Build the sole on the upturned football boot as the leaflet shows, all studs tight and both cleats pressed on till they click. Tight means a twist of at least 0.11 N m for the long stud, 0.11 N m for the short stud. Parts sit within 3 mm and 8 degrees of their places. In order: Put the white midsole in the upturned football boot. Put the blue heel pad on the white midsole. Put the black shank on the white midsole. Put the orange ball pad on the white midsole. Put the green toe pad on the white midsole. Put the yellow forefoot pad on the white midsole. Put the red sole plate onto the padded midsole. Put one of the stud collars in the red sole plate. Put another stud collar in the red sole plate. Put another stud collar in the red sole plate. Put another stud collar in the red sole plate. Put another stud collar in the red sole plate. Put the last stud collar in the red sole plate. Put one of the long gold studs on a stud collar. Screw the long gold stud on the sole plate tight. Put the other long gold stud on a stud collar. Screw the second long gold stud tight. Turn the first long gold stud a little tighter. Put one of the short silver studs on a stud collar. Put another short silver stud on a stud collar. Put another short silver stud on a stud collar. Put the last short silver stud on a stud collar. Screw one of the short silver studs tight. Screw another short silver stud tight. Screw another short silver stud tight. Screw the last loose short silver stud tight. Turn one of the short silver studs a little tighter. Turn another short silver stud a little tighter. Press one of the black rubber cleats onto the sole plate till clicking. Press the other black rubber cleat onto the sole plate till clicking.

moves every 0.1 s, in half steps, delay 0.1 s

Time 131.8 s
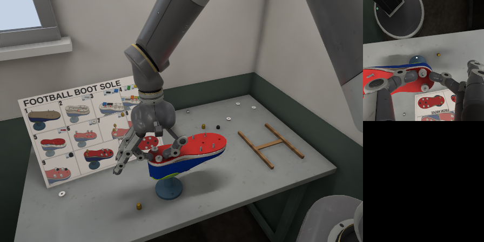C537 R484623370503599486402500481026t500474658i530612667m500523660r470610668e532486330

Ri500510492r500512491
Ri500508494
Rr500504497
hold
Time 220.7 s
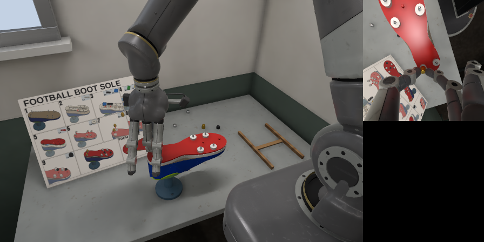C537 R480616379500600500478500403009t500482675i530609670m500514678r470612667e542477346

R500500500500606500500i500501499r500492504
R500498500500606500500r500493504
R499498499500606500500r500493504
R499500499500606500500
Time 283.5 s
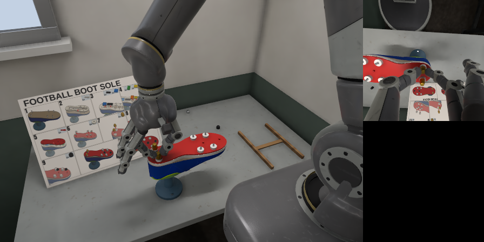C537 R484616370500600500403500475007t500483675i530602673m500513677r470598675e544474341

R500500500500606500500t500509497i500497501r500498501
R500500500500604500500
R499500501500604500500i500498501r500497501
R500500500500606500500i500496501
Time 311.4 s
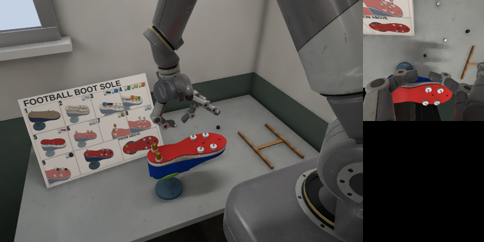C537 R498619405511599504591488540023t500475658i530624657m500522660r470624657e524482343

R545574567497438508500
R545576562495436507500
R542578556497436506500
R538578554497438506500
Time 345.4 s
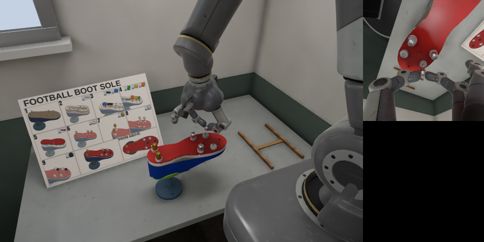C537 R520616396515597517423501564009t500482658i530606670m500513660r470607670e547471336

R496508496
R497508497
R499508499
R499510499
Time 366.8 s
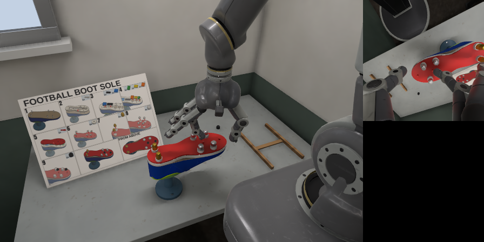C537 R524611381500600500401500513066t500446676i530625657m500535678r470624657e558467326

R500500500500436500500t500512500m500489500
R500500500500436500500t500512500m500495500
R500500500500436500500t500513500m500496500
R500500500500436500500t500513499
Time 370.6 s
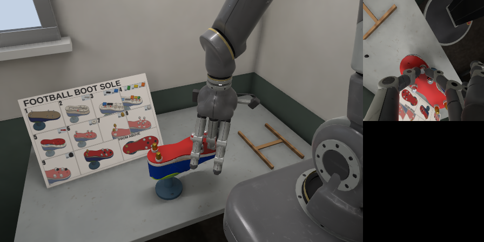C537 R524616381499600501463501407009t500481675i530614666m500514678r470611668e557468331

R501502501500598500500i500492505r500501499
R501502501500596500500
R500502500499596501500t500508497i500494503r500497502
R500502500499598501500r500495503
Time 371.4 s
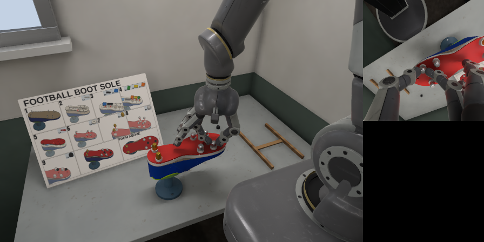C537 R523616382500600501405500530009t500482675i530600674m500514678r470603673e554468330

R503502500500602500500t500504499i500499500m500491497r500499500
R503502500500600500500t500503499i500505497m500492497r500502498
R501502499500600500500i500509495r500504497
R501502499499602501500i500510495r500505497
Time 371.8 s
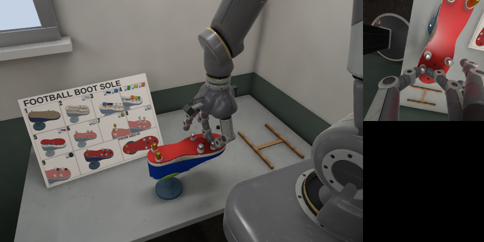C537 R524616382501600501453500588010t500481676i530598675m500514678r470602673e553469330

R503502500499602501500i500508496r500505497
R501500499500600500500i500505497
R501500499500600500500r500503498
R501502499500600500500
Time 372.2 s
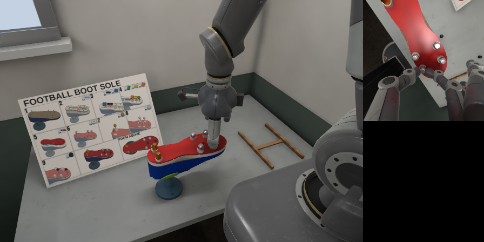C537 R524616382500600500529500596010t500481676i530608669m500514678r470608670e551469329

R500502497500600500500i500501499r500502499
R500502497500600500500
R500502497500602500500
R500500497500602500500
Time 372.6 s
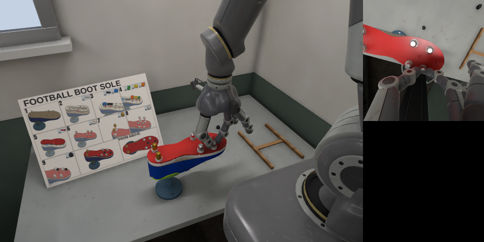C537 R524616382500600499588501548010t500481676i530609668m500514678r470610668e550469328

R501500499500600500500
R500502500500600500500
R499502499499600499500
R499502499499600499500e483502491
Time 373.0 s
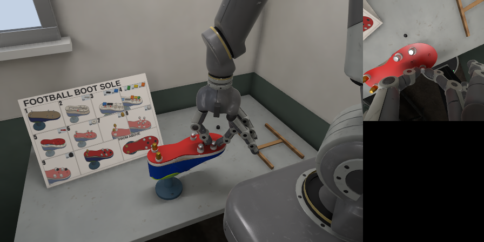C537 R524616382499600500596501473010t500481676i530610668m500514678r470610668e549469327

R499502499500602500500
R499500499500600500500
R500500500500574500500
R499502501501532499500
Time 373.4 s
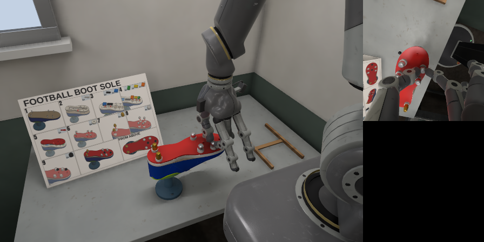C537 R524616381499600500558500418010t500481676i530610668m500514678r470610668e546469325

hold
R501502501500500500500
hold
R500500500500500500500
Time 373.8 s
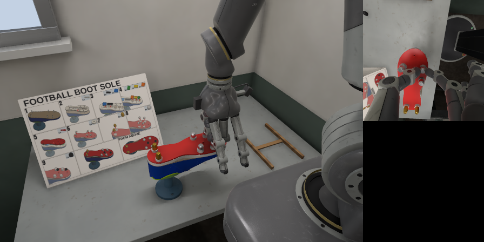C537 R524616381499600500536500407010t500481676i530610668m500514678r470610668e546469325

hold
hold
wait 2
R500500500
hold
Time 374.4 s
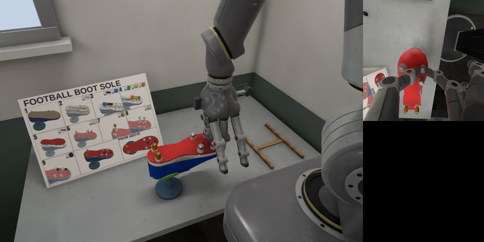C537 R524616381499600500536500407010t500481676i530610668m500513678r470610668e546469325

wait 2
R501502501500478500500t500503499m500496499
R500504503500456500500t500501500m500499500
R500502503500432500500t500499500m500501500
R501502501500410500500t500497500m500502500
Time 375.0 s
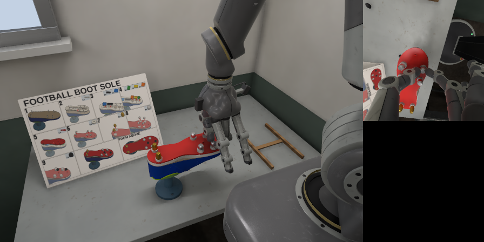C537 R524616381499600500546500411010t500481676i530610668m500514678r470610668e546469325

R500502500500400500500
R500502500500398500500
R500500503500398500500
R500500503500398500500t500501500m500500499
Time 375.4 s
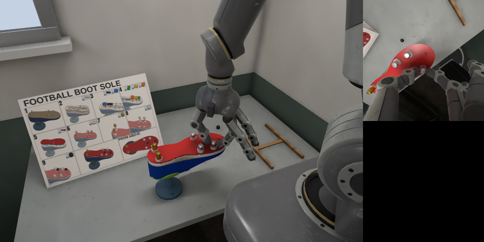C537 R524617381500600500595500469015t500478676i530610668m500517678r470610668e548469327

R500500500500400500500
R500500500500400500500
R500500500500400500500
R499498501500400500500
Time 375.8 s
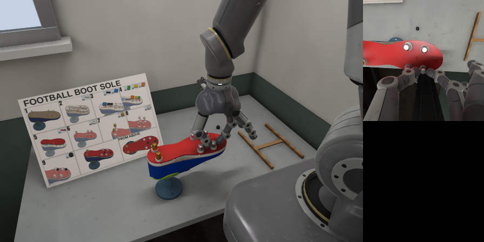C537 R524617382500600500589500545014t500479676i530610668m500517677r470610668e550469328

R499498501499400499500
R500500500499400499500
R500500500500400500500
R501500499500400500500
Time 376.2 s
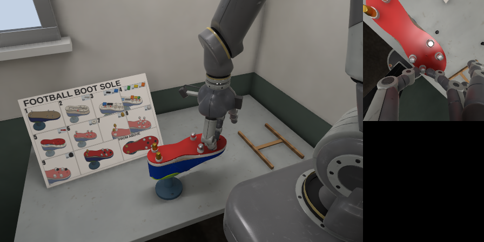C537 R524616382501600500542500591015t500479676i530610668m500517677r470610668e551469329

R501500499500400500500
R497500500499400501500
R497500500500400500500
R500500500500400500500
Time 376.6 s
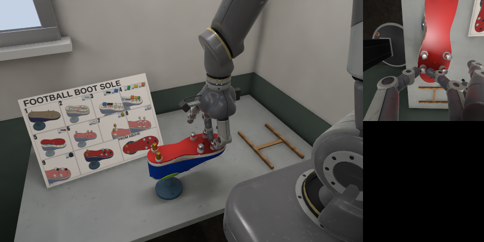C537 R524616382501600500466500594015t500479676i530610668m500517677r470610668e553469330

R500500500500400500500
R500500500500400500500
R501500499500400500500
R501500499500400500500
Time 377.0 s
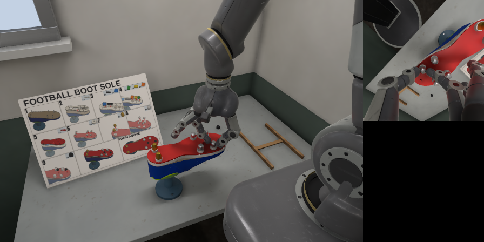C537 R523617382500600501406500535015t500479676i530610668m500517677r470610668e554469330

R500500500500400500500
R500500500500400500500
R500500500500400500500
R501500499500400500500
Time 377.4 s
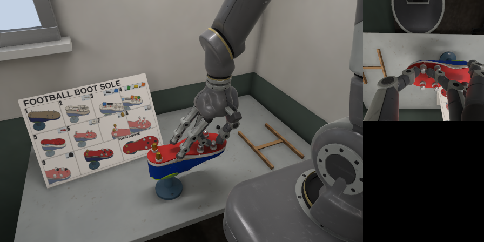C537 R523617382500600501409500460014t500479676i530610668m500517677r470610668e556469331

R501500499501402499500
R501500499501404499500
R500500500500406500500
R500500500500424500500
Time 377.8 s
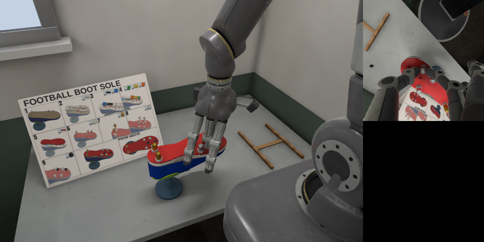C537 R524617381500600501461501408014t500479676i530610668m500517677r470610668e557469332

R500500500500462500500
R500500500500490500500
hold
hold
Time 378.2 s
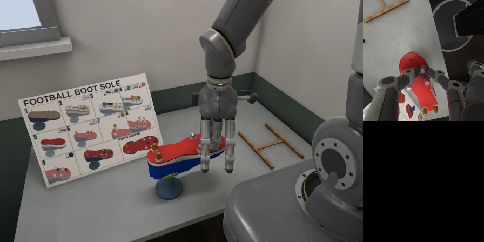C537 R524617381499600501496501400014t500479676i530610668m500517677r470610668e558469332

Rt500505500i500515489m500497501r500514489
hold
Rt500501500m500500501
R500500500500502500500t500503499i500502498m500496498r500503497
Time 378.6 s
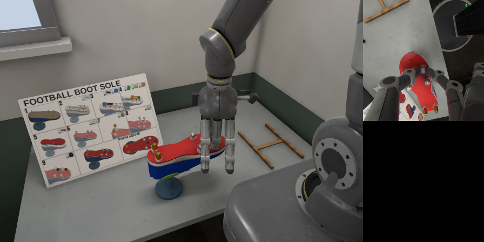C537 R524616381499600501496501400012t500481676i530623659m500516679r470622659e558469332

R500502500500510500500t500506497i500497503m500490495r500494505
R500502500500524500500t500509496i500492506m500486494r500492506
R499500499500546500500t500509496i500492506r500492506
R499500499500572500500t500509497i500492506m500486495r500492506
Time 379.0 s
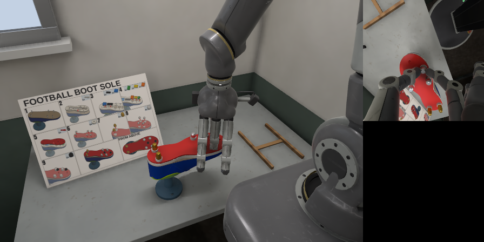C537 R524617381499600501487501401010t500482676i530621661m500515677r470619662e558469332

R500502500500590500500t500508497i500492505m500489496r500492505
R500502500500596500500t500504498i500492505m500495498r500492505
R500500500500596500500i500492505r500493504
R500500500500596500500i500497502r500498502
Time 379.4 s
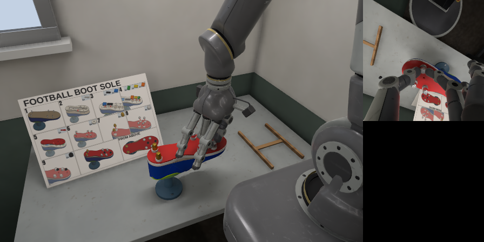C537 R524617381500600501424501435010t500481676i530609668m500515677r470608669e557469331

R499500501499596501500t500505499i500501500m500494498r500501500
R499500501499598501500r500503499
R500502500500600500500i500502499
R500502500500600500500i500501499r500501499
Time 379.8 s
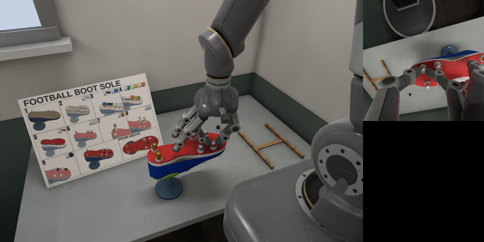C537 R523616382500600500400500504010t500481676i530609669m500515677r470609669e555469331

R500500500500600500500
R501502501500602500500
R501502501500602500500
R500502500500600500500
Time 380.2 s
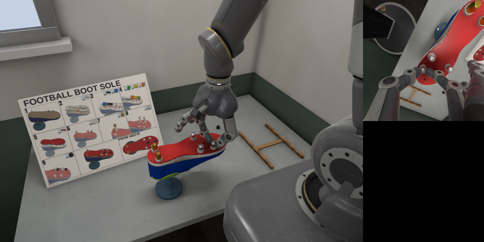C537 R523616382501600500425500566010t500482676i530609668m500515677r470609668e554469330

R500502500500600500500
R500502500500600500500
R501502499500600500500
R501500499500600500500
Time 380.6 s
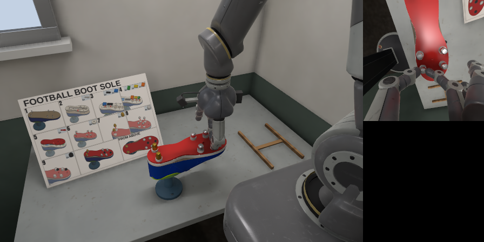C537 R523616382501600500502500600010t500482676i530610668m500515677r470609668e552469330

R501502499500602500500
R501502499500602500500
R500502500500600500500e486500494
R500502500500600500500
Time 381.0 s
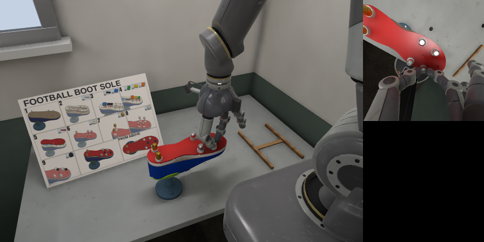C537 R524616382500600499572501570010t500482676i530610668m500515677r470609668e551469329

R500502500500602500500
R501502499500602500500
R500502497500600500500
R500502497500600500500
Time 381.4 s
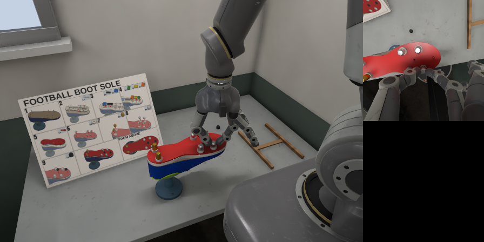C537 R524616382499600499600501499010t500482676i530610668m500515678r470609668e549469328

R500502497500600500500
R499502499499600499500
R499502499499600499500
R499502499500600500500
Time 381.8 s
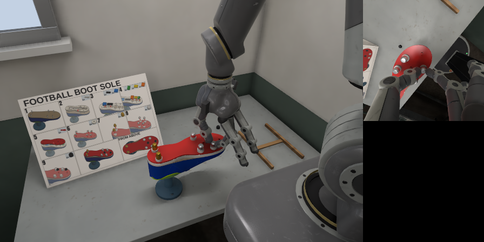C537 R524616382499600499571500430010t500482676i530610668m500515677r470609668e547469326

R500502497500570500500
R501502499500528500500
hold
hold
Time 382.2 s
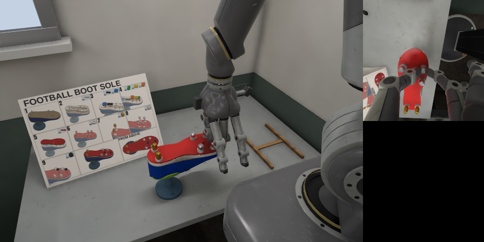C537 R524617382499600500536500407009t500482676i530610668m500515677r470609668e546469325

R500500500500500500500
hold
hold
hold
R500500500500500500500
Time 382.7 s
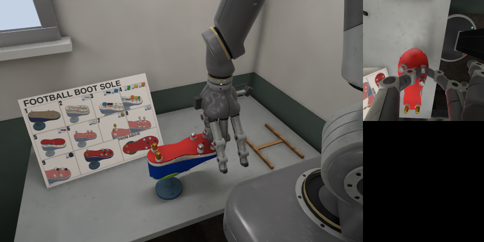C537 R524616382499600500536500407009t500482676i530610668m500515677r470609668e546469325

hold
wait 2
R500502500500478500500t500503499r500501500
R500504500500456500500t500501499m500497499
R500504500500430500500t500499500m500501500r500499500
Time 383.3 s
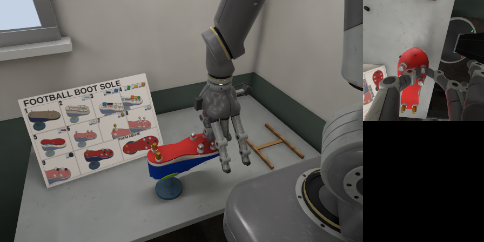C537 R524616382499600500546501411009t500482676i530610668m500515677r470610668e546469325

R500502500500410500500t500498500m500502500r500499500
R501502501500400500500t500498500m500502500
R501502501500398500500
R501500501500398500500
